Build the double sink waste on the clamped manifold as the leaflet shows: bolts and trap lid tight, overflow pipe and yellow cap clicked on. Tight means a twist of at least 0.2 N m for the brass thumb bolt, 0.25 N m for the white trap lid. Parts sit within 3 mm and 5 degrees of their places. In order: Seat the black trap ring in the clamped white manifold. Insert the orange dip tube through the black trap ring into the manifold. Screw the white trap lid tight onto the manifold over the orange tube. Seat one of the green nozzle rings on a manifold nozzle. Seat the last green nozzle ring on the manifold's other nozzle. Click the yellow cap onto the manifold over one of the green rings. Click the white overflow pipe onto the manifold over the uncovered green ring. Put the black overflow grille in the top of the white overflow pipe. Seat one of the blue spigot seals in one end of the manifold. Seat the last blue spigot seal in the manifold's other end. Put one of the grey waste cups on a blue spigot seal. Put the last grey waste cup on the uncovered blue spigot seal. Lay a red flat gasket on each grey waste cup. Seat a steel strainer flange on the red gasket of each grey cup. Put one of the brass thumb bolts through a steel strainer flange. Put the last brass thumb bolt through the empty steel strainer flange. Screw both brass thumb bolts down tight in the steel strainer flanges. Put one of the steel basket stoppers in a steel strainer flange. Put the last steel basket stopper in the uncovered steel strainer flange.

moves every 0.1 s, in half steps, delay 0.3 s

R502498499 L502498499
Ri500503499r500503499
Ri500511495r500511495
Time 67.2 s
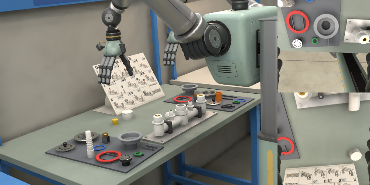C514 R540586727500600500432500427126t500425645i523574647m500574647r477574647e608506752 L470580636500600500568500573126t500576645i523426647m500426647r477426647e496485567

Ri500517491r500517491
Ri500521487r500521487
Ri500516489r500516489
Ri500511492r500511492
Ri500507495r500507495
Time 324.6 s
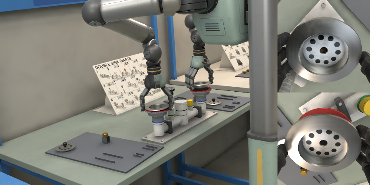C514 R565616723500600508408503460103t500437645i523553647m500557646r477555647e603514770 L508622658500600500400500498103t500562645i523445647m500441646r477446647e458515617

Li500501500m500504501r500501500
R502500499t500507501 L501498498t500498500m500501500
R502502499t500506501i500499500r500497500 L501496498t500501500i500499500m500499500r500499500
R502508501t500505501m500494501
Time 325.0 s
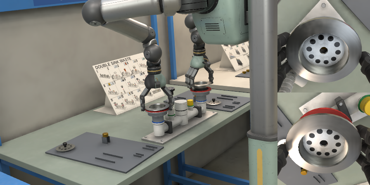C514 R565617723500600508408503460102t500438645i523552647m500557646r477554647e604514770 L508622658500600500400500498103t500562645i523445647m500441646r477446647e458515617

R502514501t500504500i500501500r500498500 L503496497t500501500i500499500m500499500r500499500
R502516499m500495500r500499500e498506499 L503496497t500501500i500498500m500499500r500498500
R502516499t500503500e498506499 Lt500503500i500497500m500497500r500497500
R502516499m500496500e498510499 L501496496t500506500i500492500m500494500r500491500
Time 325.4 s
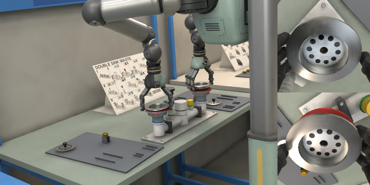C514 R565619723500600508408503460102t500437645i523552647m500557646r477554647e604515770 L508621658500600500400500498106t500564645i523444647m500440646r477445647e458515617

R504516499t500502501i500499500m500495501r500499500e498510499 L501490498t500507500i500489500m500491500r500488500
Rt500502500 L502480501t500506500i500490500r500489500
L502472501t500503500
L502460501
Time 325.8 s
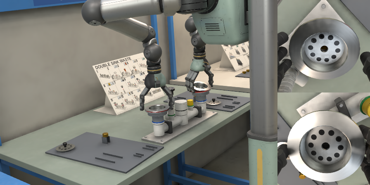C514 R565621723499600508408502460100t500439645i523555646m500557645r477554647e604516770 L508620657500600500400500498117t500569645i523437647m500434646r477437647e458514617

Rt500501500 L502450501
Rm500494501 L502452501
L502462499i500499499
L504478501
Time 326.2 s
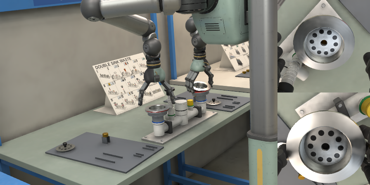C514 R565621723498600507408501460100t500440645i523556646m500558645r477554647e605516770 L508612657500600500400500498124t500572645i523431647m500430646r477430647e458508616

L504492501
hold
hold
hold
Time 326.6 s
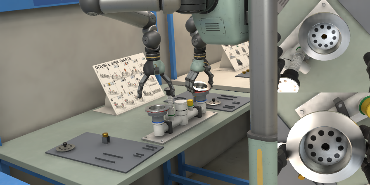C514 R565621723498600507408501460100t500440645i523556646m500558645r477554647e605516770 L508607658500600500400500498124t500572645i523430646m500430646r477430647e458505615

hold
L504498501
hold
hold
L502500501
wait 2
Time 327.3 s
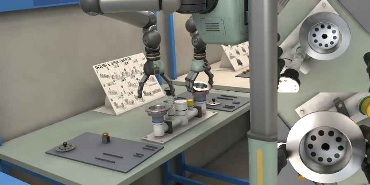C514 R565621723498600507408501460100t500440645i523556646m500558645r477554647e605516770 L508607658500600500400500498124t500572645i523430646m500430646r477430647e458505615

R508504502
R506498502
R506496502
R506492500
R504490499
R502492501
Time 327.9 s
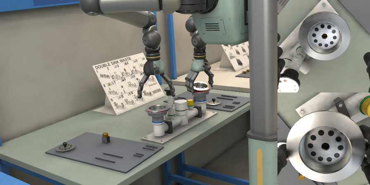C514 R565621723499600508408502460100t500440645i523555646m500557645r477553647e605516770 L508607658500600500400500498124t500572645i523430646m500430646r477430647e458505616

R502494499
hold
hold
R501498498
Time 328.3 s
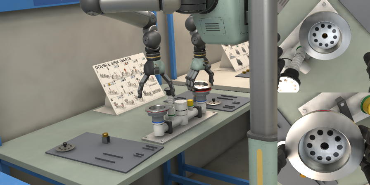C514 R566619723500600508408503460099t500439644i523553647m500555646r477553647e604515770 L508607658500600500400500498124t500572645i523430646m500430646r477430647e458505616

hold
R500498500495500496500
R500500500489500495500
R500502500488500492500
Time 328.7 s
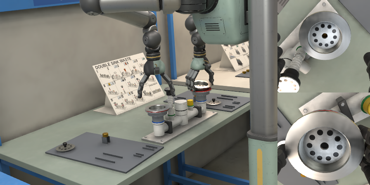C514 R566619723500600508408503460099t500439644i523553647m500555646r477553647e604515770 L508607658500600500400500498124t500572645i523430646m500430646r477430647e458505616

R501500498488500492500
R499498498491500495500
R499500498496500499500
R501500498
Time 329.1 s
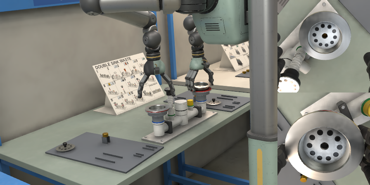C514 R565619723505600500409505460099t500439644i523553647m500555646r477553647e607515770 L508607658500600500400500498124t500572645i523430646m500430646r477430647e458505616

hold
hold
hold
Rt500501500m500498500
R502498499t500499500m500500501
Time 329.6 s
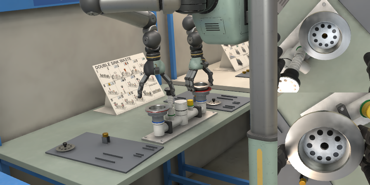C514 R565620723506600498409505460099t500438644i523553647m500555646r477553647e607515771 L508607658500600500400500498124t500572645i523430646m500430646r477430647e458505616

Ri500501500m500501500r500501500
hold
Rt500499500i500502500m500501500r500502500
Rt500498500i500504500m500502500r500504500
Rt500499500m500503500
Rt500501500
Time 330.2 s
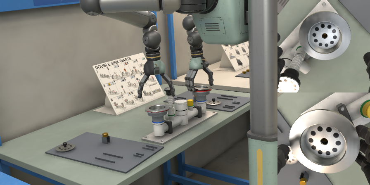C514 R565620723506600498409505460102t500437644i523553647m500557646r477554647e607515771 L508607658500600500400500498124t500572645i523430646m500430646r477430647e458505616

Rt500501500m500501500 Lr500499499
Rt500502500i500502500r500501500 Li500495499r500494498
Rm500499501 Lt500502500i500484494m500498500r500483493
Rt500502501r500501500 Lt500503500i500478490m500497500r500480491
Lt500503500i500479489m500497500r500479489
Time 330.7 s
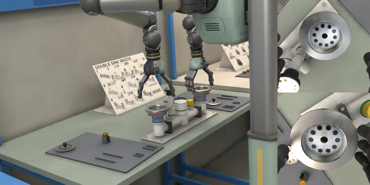C514 R565620723506600498409505460105t500437644i523557647m500560646r477557647e607515771 L508607658500600500400500498124t500572645i523430646m500430646r477430647e458505616

Rm500499500 Li500485490r500485490
Rt500501500 Li500491493r500490493
Li500493495r500492494
Li500496497
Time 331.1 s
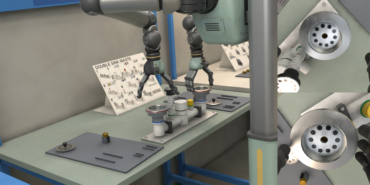C514 R565620723506600498409505460103t500439645i523558647m500559647r477558647e607515771 L508607658500600500400500498126t500575645i523407636m500426646r477407637e458505616

Rt500498500i500502500m500502500r500503500 L499496498t500498500i500497498m500503500
Rt500494500i500506500m500506500r500506500 L486484498t500494500m500506500
R501496496t500495500 L466474496t500491500m500509500e495472467
R501492496m500503500 L433486493t500490500m500510500
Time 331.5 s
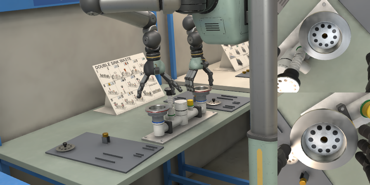C514 R565620723506600498409505460102t500440645i523558647m500559647r477558647e607515771 L508607658500600500400500498126t500575645i523398630m500426646r477397629e458505615

R499490498 L407506489t500490500m500511500
R499490498 L395520488t500491500m500511500
R501488496501500502500 L394524491t500493500m500511500
R502484499503500505500 L396532492t500494499m500511500
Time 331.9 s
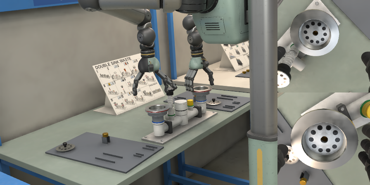C514 R566619723506600498409505460112t500435645i523564647m500564647r477563647e607514771 L498604657500600500400500498110t500565645i523397629m500438646r477397629e456502604

R504480499502500507500 L402538494t500494499m500511500
R502480499502500507500 L406544495t500493499m500511500e500516487
R502482499503500505500 L407552495t500492500m500512500e499518502
R501488498501500502500 L415562491501498502500t500491500m500512500e500526508
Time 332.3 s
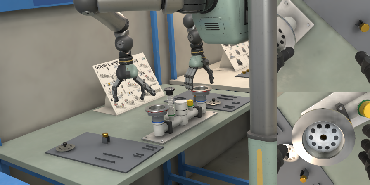C514 R565616723504600499409503460112t500434645i523564647m500564647r477563647e610512771 L474611656501600500400501498088t500557645i523397629m500451646r477397629e455505593

R501496498 L430568490t500491500m500512500
L457566491t500491500m500505500
L481556494t500491500m500505500
L494528498t500491500m500504500
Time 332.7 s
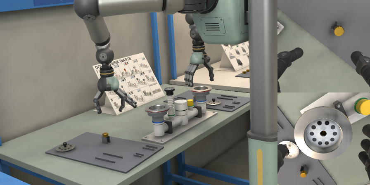C514 R565613723500600500408500460112t500434645i523564647m500564647r477563647e611511771 L454623654500600500400500497066t500549645i523397629m500465646r477397629e455510594

L501506498t500490500
Lm500501500
L504498499t500497500i500501501m500506499r500501501
Li500500499m500501500r500501500
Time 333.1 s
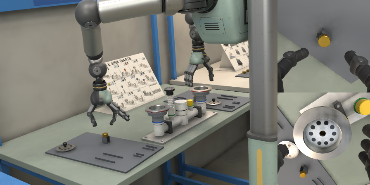C514 R565613723501600500408501460112t500434645i523564647m500564647r477563647e611511771 L449633653500600500400500497050t500539645i523397629m500471646r477397629e456514595

Lt500497500
Rt500499500i500503499r500503499 Lt500498500i500499499m500501500
Rt500497500i500511497m500503500r500514496 Lt500495499i500499499m500506499r500501501
Rt500493500i500525491m500507500r500523492 Lt500492498i500502502m500511497r500503503
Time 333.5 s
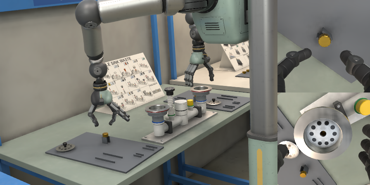C514 R565613723501600500408501460112t500434645i523564647m500564647r477563647e611511771 L450633653500600500400500497043t500534645i523399630m500474646r477399630e456515595

Rt500495501i500528489m500509500r500531487 Lt500491498i500506505m500510497r500505504
Rt500495501i500527486r500524488 Lt500492499i500507505r500506505
Rt500496500 Lt500494499i500507505r500506505
Ri500508493r500507494 Lt500496500m500501500r500507505
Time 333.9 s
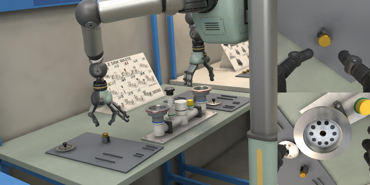C514 R565613723501600500408501460122t500430645i523581642m500569647r477581642e611511771 L450633654500600500400500497030t500529644i523402633m500481645r477400631e456515595

Li500506504r500507504
Rt500499500 Li500506504r500507504
Lt500504502i500496497m500491503r500493496
Ri500502498 Lt500507502i500485488m500488503r500489492
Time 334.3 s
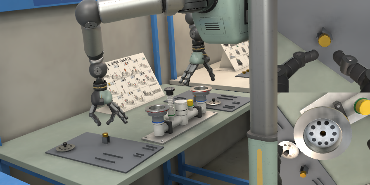C514 R565613723501600500408501460126t500425645i523601631m500574647r477600632e611511771 L450633654500600500400500497020t500522643i523409639m500485643r477408637e456515595

Lt500508501m500489502r500489492
Ri500502498 Li500490492
Ri500505496 Lt500503500
L501510496r500497497
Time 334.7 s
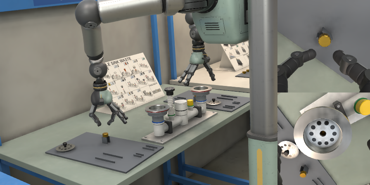C514 R565613723501600500408501460126t500424645i523598633m500574647r477602630e611511771 L450633654500600500400500497031t500526645i523404634m500477646r477403634e456514595

L500526494r500498498
L500536494r500498498
Ri500502498 L501538498r500496497
L502534501e504534516
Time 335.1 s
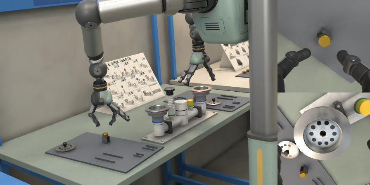C514 R565613723501600500408501460126t500424645i523600631m500574647r477602630e611511771 L450635653500600500400500497039t500529645i523397629m500473646r477399631e456516596

L502528501r500498498e504530507
Ri500502498 L502514499e502522507
L502504499
Ri500503497
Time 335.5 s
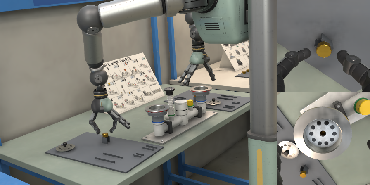C514 R565613723501600500408501460126t500424645i523601631m500574647r477602630e611511771 L449643653500600500400500497039t500529645i523397629m500473646r477397629e456522597

hold
Ri500502498m500499500r500501499
R502498513500488500500t500504500m500496500 L502500501t500496500m500503500
R504494530500470500500t500508500m500492500 L502502501t500493500m500507500
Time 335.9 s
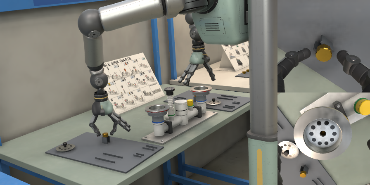C514 R565613723501600500408500460126t500424645i523601631m500574647r477602630e611511771 L449645653500600500400500497039t500529645i523397629m500473646r477397629e457523597

R506494550500452500500t500510500m500490500e540482506 L502502501t500490500m500510500
R507494567500438500500t500510500m500490500e549480502 Lt500489500m500511500
R504496576499428502500t500509499m500490499e548486502 Lt500497499i500501501m500504499r500501501
R503502576500424500500t500507499m500490499e540490499 Lt500493498i500503503m500511496r500505504e500502506
